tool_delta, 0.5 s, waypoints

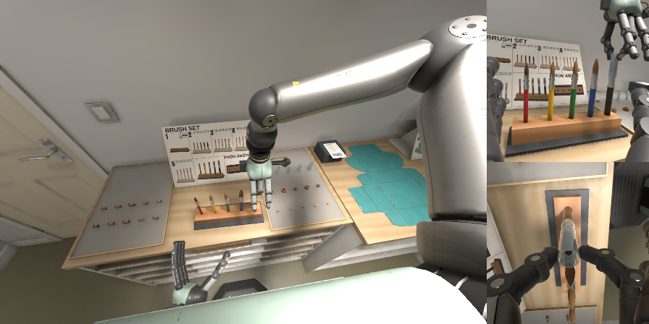R 46 483 320, 0 100 -1, 15 -1 -99, 18, tips 0 -18 145, 23 78 145, 0 18 146, -23 83 144. L -124 537 122, 19 -31 93, 98 0 -20, 126, tips 0 76 145, 23 -74 147, 0 -74 147, -23 -74 147. Base. Head -8 48. Camera 701, 0 74 67, 100 0 0

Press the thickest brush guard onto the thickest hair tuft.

R500501503500500500485t500505498i500501499m500492498r500505497 Lt500500500i500499500m500500500r500500500 B500500500
